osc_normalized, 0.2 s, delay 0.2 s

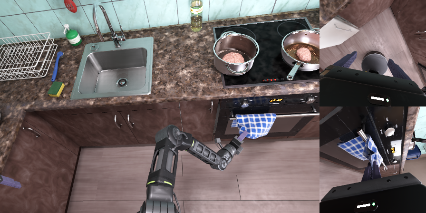R 78 -811 705, 1 -96 -27, -8 -27 96, 4. L 518 164 1101, 0 0 -100, 0 -100 0, 110. Camera -45 -251 1826, 46 -28 -84, -69 -71 -15

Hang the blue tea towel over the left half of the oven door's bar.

[0.057, -0.060, -0.176, 0.031, 0.032, 0.048, 1.00, 0.000, 0.000, 0.000, 0.000, 0.000, 0.000, -1.00]
